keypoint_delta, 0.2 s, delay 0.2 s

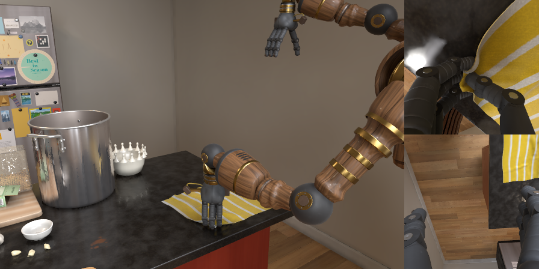R 324 53 1327, 0 100 0, -83 0 -56, 126, tips 0 -75 145, 23 74 147, 0 74 147, -23 74 147. L 33 583 958, 0 100 0, 11 0 99, 0, tips 0 1 140, 23 -3 143, 0 -16 146, -23 -3 143. Camera 1514, 0 28 96, 100 0 0

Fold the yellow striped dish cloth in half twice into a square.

R499500501 L511489503498500506493501507t500491495i500502499m500514496r500501499
